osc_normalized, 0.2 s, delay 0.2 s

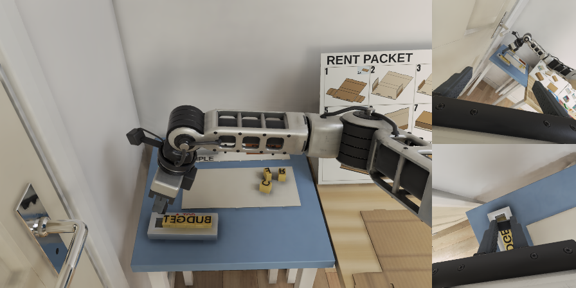R 469 -519 81, 35 -4 -94, -14 -99 0, 23. L 413 57 307, 16 -94 -29, -89 -27 37, 110. Camera 317 -48 648, 5 -75 -66, -100 -4 -4

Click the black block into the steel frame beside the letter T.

[0.005, 0.004, -0.032, 0.000, 0.000, 0.018, 0.77, 0.000, 0.000, 0.000, 0.000, 0.000, 0.000, -1.00]
